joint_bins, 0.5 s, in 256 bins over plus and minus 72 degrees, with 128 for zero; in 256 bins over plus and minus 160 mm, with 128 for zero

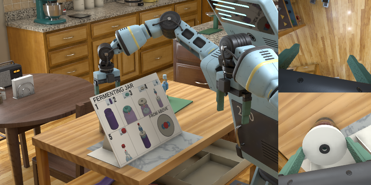R joints -11 126 -10 76 -45 65 67, 403 -639 175, 1 -1 -100, -100 -7 -1, 91. L joints 120 37 -63 116 119 -115 88, 327 162 354, 0 0 -100, 0 100 0, 110. Torso joints 489. Base. Camera 1149 1202 886, -42 -85 -33, -89 45 -3

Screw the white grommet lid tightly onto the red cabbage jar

121 141 115 127 152 120 218 188 127 128 128 128 128 128 128 255 129 128 128 128
